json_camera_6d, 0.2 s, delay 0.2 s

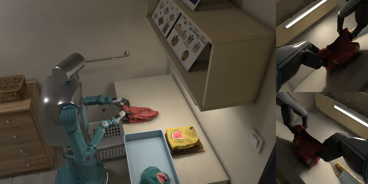R -70 193 1940, 66 24 71, 51 -84 -19, 2, tips 16 42 122, 21 58 124, 4 59 124. L -87 120 2043, 78 55 30, -62 59 53, 1, tips 16 -42 123, 21 -58 125, 4 -58 125. Base. Camera 1378, -3 -80 -60
{"right": {"position": [-0.070, 0.193, 1.940], "rotation": [-0.551, -0.489, 0.677, 0.512, -0.838, -0.188], "gripper": 0.002, "thumb": [0.016, 0.042, 0.122], "index": [0.021, 0.058, 0.124], "middle": [0.004, 0.059, 0.124]}, "left": {"position": [-0.087, 0.120, 2.043], "rotation": [-0.112, 0.597, -0.795, -0.616, 0.586, 0.526], "gripper": 0.001, "thumb": [0.016, -0.042, 0.123], "index": [0.021, -0.058, 0.125], "middle": [0.004, -0.058, 0.125]}, "base": [0.000, 0.000, 0.000]}

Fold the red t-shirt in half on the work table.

{"right": {"position": [-0.085, 0.209, 1.946], "rotation": [-0.551, -0.483, 0.681, 0.483, -0.850, -0.211], "gripper": 0.000, "thumb": [0.017, 0.051, 0.118], "index": [0.021, 0.050, 0.121], "middle": [0.004, 0.057, 0.123]}, "left": {"position": [-0.102, 0.132, 2.048], "rotation": [-0.112, 0.596, -0.795, -0.588, 0.605, 0.537], "gripper": 0.000, "thumb": [0.016, -0.053, 0.119], "index": [0.020, -0.048, 0.121], "middle": [0.004, -0.054, 0.123]}, "base": [0.000, 0.000, 0.000]}
